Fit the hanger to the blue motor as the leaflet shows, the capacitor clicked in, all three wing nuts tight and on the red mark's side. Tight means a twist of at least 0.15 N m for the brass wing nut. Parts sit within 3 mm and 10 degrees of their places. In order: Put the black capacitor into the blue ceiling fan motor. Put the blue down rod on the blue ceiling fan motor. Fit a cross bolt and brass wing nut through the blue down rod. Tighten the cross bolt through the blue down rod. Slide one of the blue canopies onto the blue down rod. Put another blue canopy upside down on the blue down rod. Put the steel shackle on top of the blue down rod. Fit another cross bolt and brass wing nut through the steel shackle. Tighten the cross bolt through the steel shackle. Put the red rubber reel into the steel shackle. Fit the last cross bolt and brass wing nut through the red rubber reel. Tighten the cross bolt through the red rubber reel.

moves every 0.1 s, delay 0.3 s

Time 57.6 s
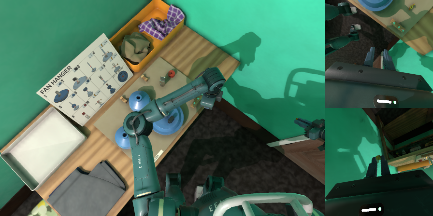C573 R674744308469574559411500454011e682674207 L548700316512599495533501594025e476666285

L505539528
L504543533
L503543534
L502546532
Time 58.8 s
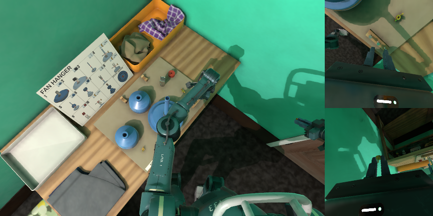C573 R674743308469574559411500454011e682675207 L550744342500600499519501598025e504679284

hold
L500500500
hold
hold
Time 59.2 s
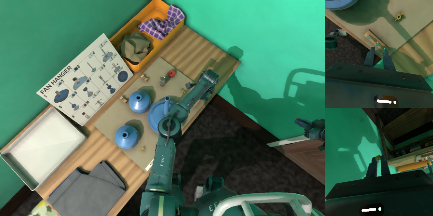C573 R674743308469574559411500454011e682675207 L550746342500600500519500598025e505680284

L499503499
L498507499500499500500
L497513498
L497517498
L498517498
L499514499
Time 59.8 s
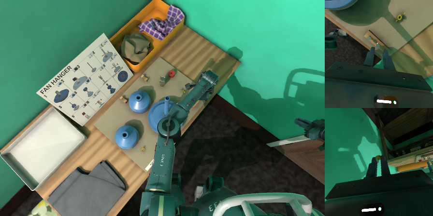C573 R674743308469574559411500454011e682675207 L550747342500600500519500598025e504681284

L500508500
L500504500
hold
hold
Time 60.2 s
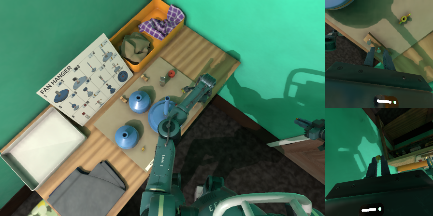C573 R674743308469574559411500454011e682675207 L549754341500600500518500598025e505684283

hold
L500500500500500500476
hold
hold
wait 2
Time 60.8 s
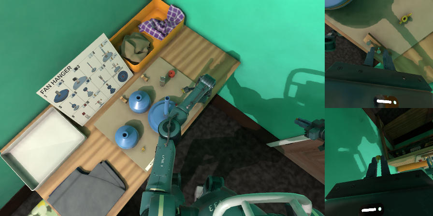C573 R674743308469574559411500454011e682675207 L549755341500600500518500598024e505684282

hold
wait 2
R500495500 L500497500
R500487500 L500493500
R500475500 L500486501
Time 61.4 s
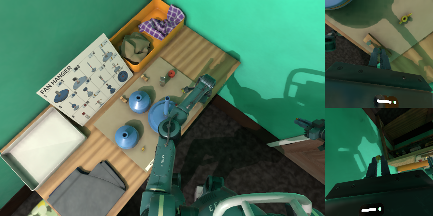C573 R674743308469574559411500454011e682675207 L549755341500600500518500598009e505684282

R500465500 L500480502
R500459500 L501473508502500500500
R500459500 L501467515504500500500
R500465500 L502461522507500499500
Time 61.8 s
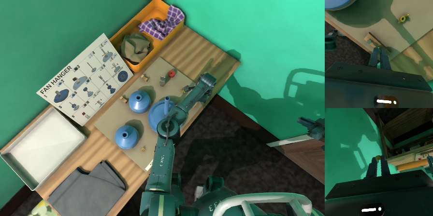C573 R674736308469574559411500454011e683672205 L549751342500600500518500598009e504683283

R500473500 L503458527509500499500
R501481500 L502455528512500499500e502475504
R500488500 L503454526514500499500e493475503
R499494500 L501453523517500499500
